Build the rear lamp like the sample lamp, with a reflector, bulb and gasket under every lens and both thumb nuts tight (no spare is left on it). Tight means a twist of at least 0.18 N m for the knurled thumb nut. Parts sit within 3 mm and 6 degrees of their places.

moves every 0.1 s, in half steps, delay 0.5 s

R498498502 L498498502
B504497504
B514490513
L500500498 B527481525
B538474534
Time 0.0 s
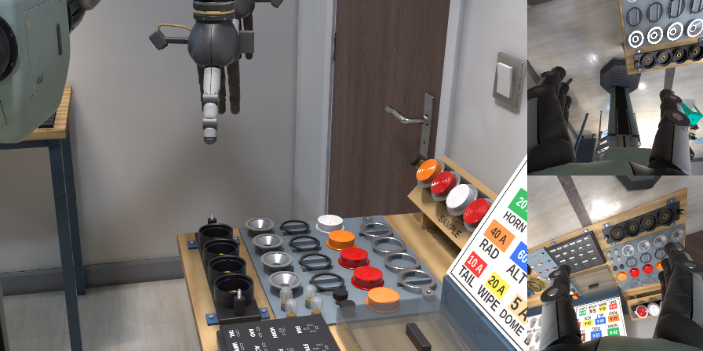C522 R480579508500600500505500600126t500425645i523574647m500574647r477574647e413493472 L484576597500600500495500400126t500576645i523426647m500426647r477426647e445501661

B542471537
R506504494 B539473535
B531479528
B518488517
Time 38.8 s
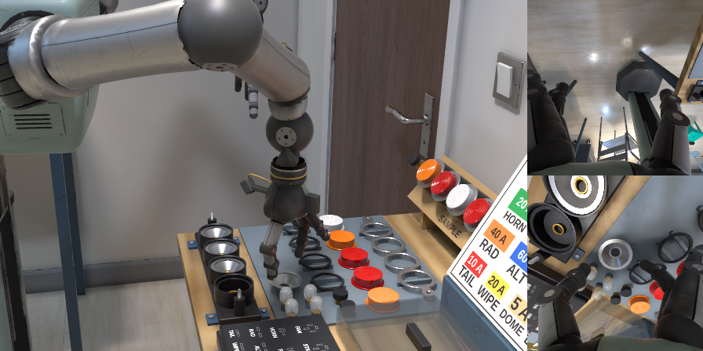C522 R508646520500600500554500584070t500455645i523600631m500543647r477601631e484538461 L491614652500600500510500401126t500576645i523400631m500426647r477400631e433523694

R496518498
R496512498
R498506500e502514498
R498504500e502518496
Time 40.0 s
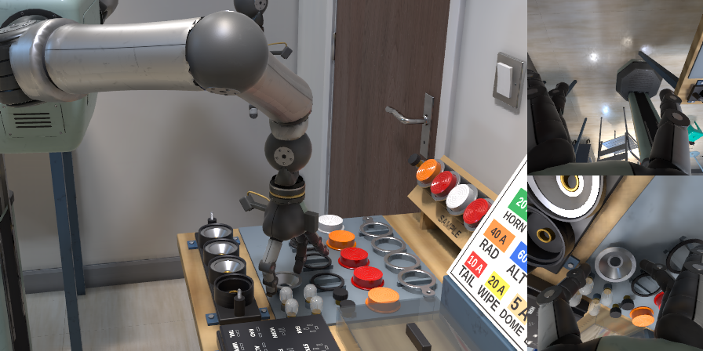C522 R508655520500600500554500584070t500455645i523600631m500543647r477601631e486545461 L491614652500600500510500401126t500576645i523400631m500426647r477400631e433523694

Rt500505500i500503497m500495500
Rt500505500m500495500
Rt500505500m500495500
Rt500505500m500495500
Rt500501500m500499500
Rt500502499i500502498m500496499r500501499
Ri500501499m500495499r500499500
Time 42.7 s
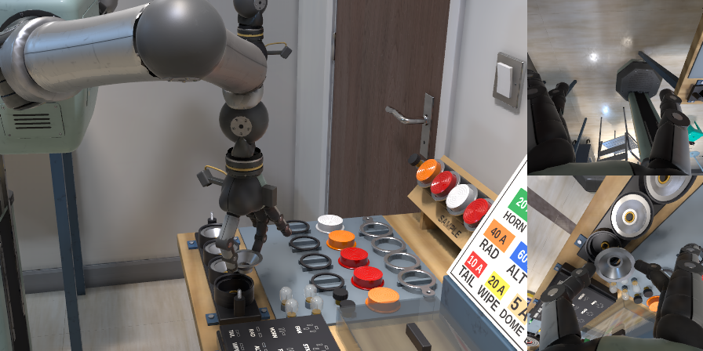C522 R487641511500600500554500584054t500463645i523592637m500535646r477598634e473540445 L491614651500600500510500401126t500576645i523400631m500426647r477400631e433523694

hold
hold
hold
Rt500502500i500502498m500498500
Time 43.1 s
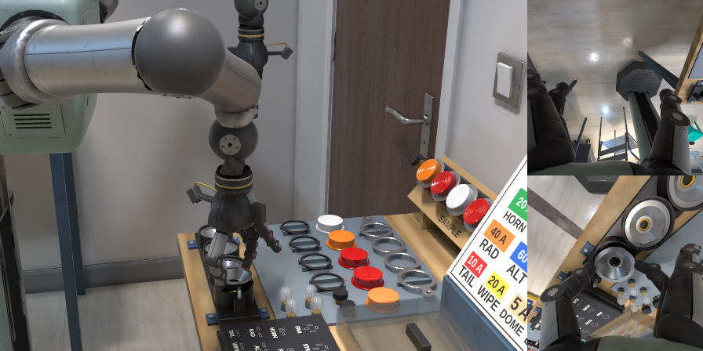C522 R486647510500600500554500584054t500463645i523592637m500535646r477598634e473543446 L491614652500600500510500401126t500576645i523400631m500426647r477400631e433523694

Rt500499500i500501500m500499500
Rm500501500
Rt500499500m500501500
Rt500499500i500501500m500502500
Rt500498500i500498501
Rt500495500i500499501m500505500
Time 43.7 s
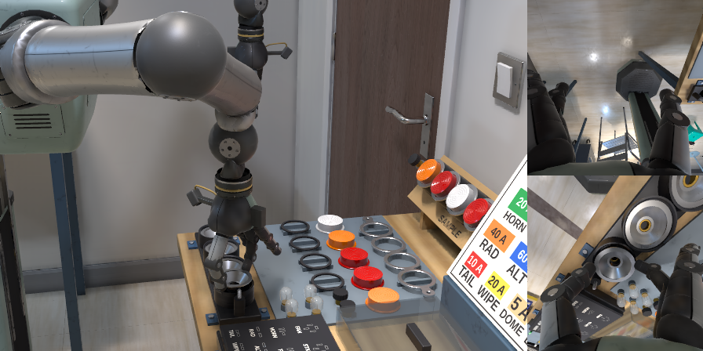C522 R486647510500600500554500584055t500463645i523591638m500535647r477598634e474543446 L491614652500600500510500401126t500576645i523400631m500426647r477400631e433523694

Rt500494500i500505496m500506500r500503498
Ri500509493r500504497
Ri500507495r500504496
hold
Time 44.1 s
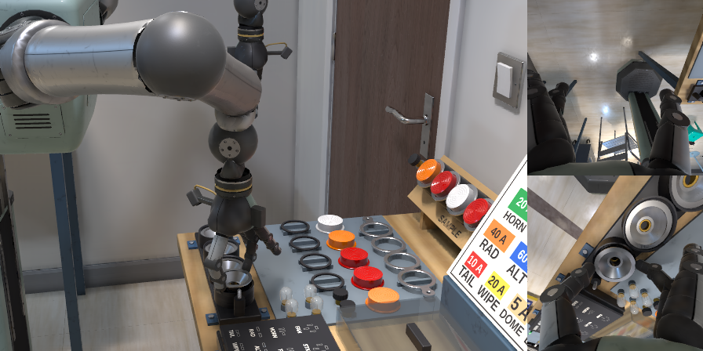C522 R486647510500600500554500584057t500461645i523593637m500537647r477598634e474543446 L491614652500600500510500401126t500576645i523400631m500426647r477400631e433523694

Ri500504497r500503498
R500484498i500505495
R504460498i500505495
R516454497
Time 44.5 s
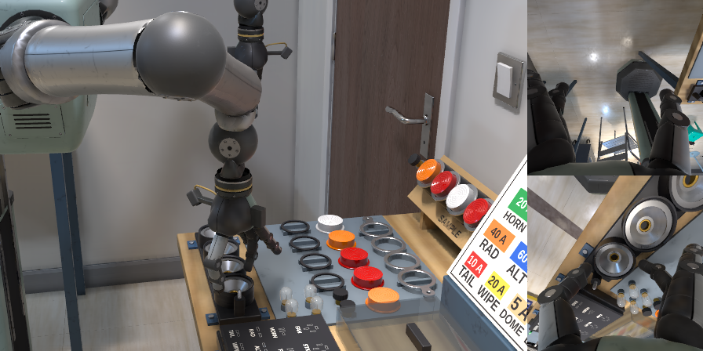C522 R486647510500600500554500584068t500456645i523596635m500542647r477600632e474543446 L491614652500600500510500401126t500576645i523400631m500426647r477400631e433523694

R532472494r500501499
R534488494
R518496497i500504496
hold
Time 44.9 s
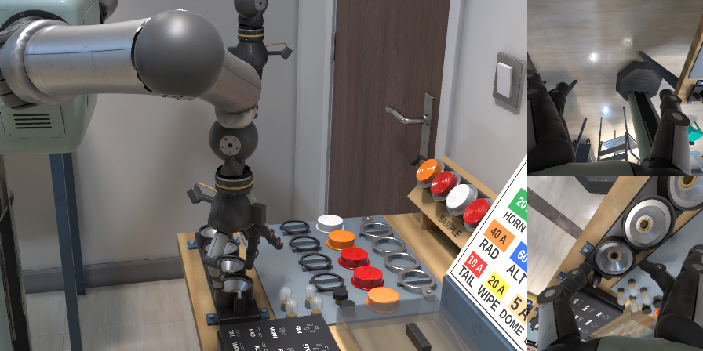C522 R487644510500600500554500584069t500456645i523598633m500542647r477602630e472541445 L491614652500600500510500401126t500576645i523400631m500426647r477400631e433523694

hold
hold
Ri500504496
R504500498t500502500i500505496m500498500r500501499
